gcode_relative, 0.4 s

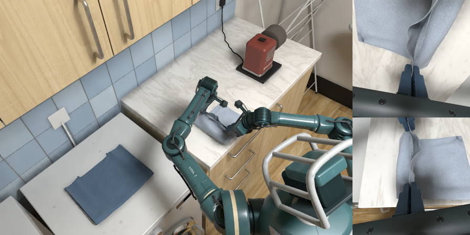R 498 157 980, 37 50 -78, 80 -60 0, 3. L 607 265 980, 19 9 -98, -72 69 -8, 3. Camera -328 339 2069, 64 4 -77, -2 -100 -7

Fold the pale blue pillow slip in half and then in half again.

T1 G91 G1 X45.7 Y-44.0 Z-23.4 A2.1 B-2.1 C1.0 S0.0
T2 G91 G1 X44.5 Y-44.2 Z-24.2 A2.7 B-6.7 C-0.1 S0.0
